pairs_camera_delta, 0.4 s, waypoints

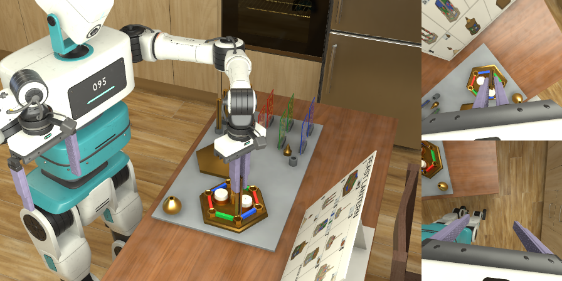R -353 104 1234, 1 79 61, -57 50 -65, 128. L 73 115 1425, 1 79 61, -79 38 -48, 15. Base. Camera 1997, -1 -79 -61

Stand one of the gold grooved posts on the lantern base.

R: position x=+0 y=+0 z=+0 | L: position x=-2 y=+8 z=+5 rotation rx=-0.2 ry=-0.3 rz=+0.1 grip=-15 | base forward=+0 left=+0 turn_left=+0.0
